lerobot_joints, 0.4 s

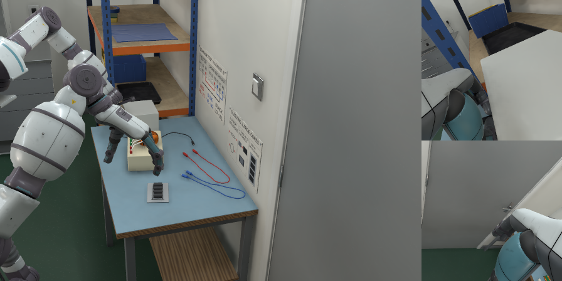R joints 79 32 -41 116 48 -113 53, 655 -111 1305, 0 0 -100, 100 0 0, 119, tips 21 -13 152, 30 130 154, 6 130 155. L joints 70 106 -114 96 45 -56 151, 146 918 840, 12 13 -98, 58 -81 -4, 0, tips 24 -43 135, 27 -70 136, 9 -56 79. Torso joints 554. Base. Camera 1094 -1122 1974, -19 86 -48, 97 24 4
{"right_j1.pos": 78.8, "right_j2.pos": 32.2, "right_j3.pos": -41.0, "right_j4.pos": 115.5, "right_j5.pos": 48.4, "right_j6.pos": -113.4, "right_j7.pos": 52.9, "right_grip.pos": 100, "right_thumb_x.pos": 21.3, "right_thumb_y.pos": -13.5, "right_thumb_z.pos": 151.9, "right_index_x.pos": 29.9, "right_index_y.pos": 129.6, "right_index_z.pos": 153.6, "right_middle_x.pos": 5.8, "right_middle_y.pos": 130.2, "right_middle_z.pos": 154.5, "left_j1.pos": 70.1, "left_j2.pos": 105.8, "left_j3.pos": -114.3, "left_j4.pos": 95.7, "left_j5.pos": 45.0, "left_j6.pos": -56.0, "left_j7.pos": 150.7, "left_grip.pos": 0, "left_thumb_x.pos": 23.8, "left_thumb_y.pos": -43.4, "left_thumb_z.pos": 134.7, "left_index_x.pos": 27.0, "left_index_y.pos": -69.8, "left_index_z.pos": 136.1, "left_middle_x.pos": 8.7, "left_middle_y.pos": -55.9, "left_middle_z.pos": 78.7, "t1.pos": 554.1, "forward.pos": 0.0, "left.pos": 0.0, "turn_left.pos": 0.0}

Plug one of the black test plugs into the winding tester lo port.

{"right_j1.pos": 78.8, "right_j2.pos": 32.2, "right_j3.pos": -41.0, "right_j4.pos": 115.5, "right_j5.pos": 48.4, "right_j6.pos": -113.4, "right_j7.pos": 52.9, "right_grip.pos": 100, "right_thumb_x.pos": 21.3, "right_thumb_y.pos": -13.4, "right_thumb_z.pos": 152.0, "right_index_x.pos": 30.0, "right_index_y.pos": 129.5, "right_index_z.pos": 153.6, "right_middle_x.pos": 5.7, "right_middle_y.pos": 130.2, "right_middle_z.pos": 154.5, "left_j1.pos": 70.0, "left_j2.pos": 106.0, "left_j3.pos": -114.4, "left_j4.pos": 96.0, "left_j5.pos": 44.8, "left_j6.pos": -55.9, "left_j7.pos": 151.0, "left_grip.pos": 0, "left_thumb_x.pos": 26.7, "left_thumb_y.pos": -56.4, "left_thumb_z.pos": 127.7, "left_index_x.pos": 29.8, "left_index_y.pos": -56.8, "left_index_z.pos": 129.1, "left_middle_x.pos": 8.7, "left_middle_y.pos": -55.9, "left_middle_z.pos": 78.8, "t1.pos": 554.2, "forward.pos": 0.1, "left.pos": 0.0, "turn_left.pos": 0.0}
